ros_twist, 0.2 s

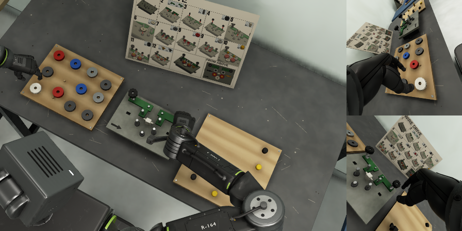R 471 -150 161, 6 0 -100, 96 26 6, 11, tips 13 23 104, 13 56 106, 5 37 62, -8 34 55, -18 33 50. L 415 368 86, 1 -2 -100, -52 86 -2, 26, tips 13 -12 104, 13 -64 105, 6 -37 62, -8 -34 55, -18 -33 50. Base. Camera 34 -251 1396, 35 10 -93, 46 -89 8

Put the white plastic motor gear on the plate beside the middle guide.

right_twist: {linear: {x: -0.023, y: -0.231, z: 0.007}, angular: {x: 0.02, y: 0.06, z: 0.42}}
right_gripper: {position: 0.011}
right_thumb: {thumb_x: 0.000, thumb_y: 0.000, thumb_z: 0.000}
right_index: {index_x: 0.000, index_y: 0.000, index_z: 0.000}
right_middle: {middle_x: 0.000, middle_y: 0.000, middle_z: 0.000}
right_ring: {ring_x: 0.000, ring_y: 0.000, ring_z: 0.000}
right_little: {little_x: 0.000, little_y: 0.000, little_z: 0.000}
left_twist: {linear: {x: 0.000, y: 0.003, z: -0.086}, angular: {x: -0.02, y: 0.01, z: -0.29}}
left_gripper: {position: 0.032}
left_thumb: {thumb_x: 0.000, thumb_y: 0.018, thumb_z: 0.003}
left_index: {index_x: 0.000, index_y: -0.023, index_z: 0.003}
left_middle: {middle_x: 0.000, middle_y: 0.000, middle_z: 0.000}
left_ring: {ring_x: 0.000, ring_y: 0.000, ring_z: 0.000}
left_little: {little_x: 0.000, little_y: 0.000, little_z: 0.000}
cmd_vel: {linear: {x: 0.000, y: 0.000}, angular: {z: 0.00}}
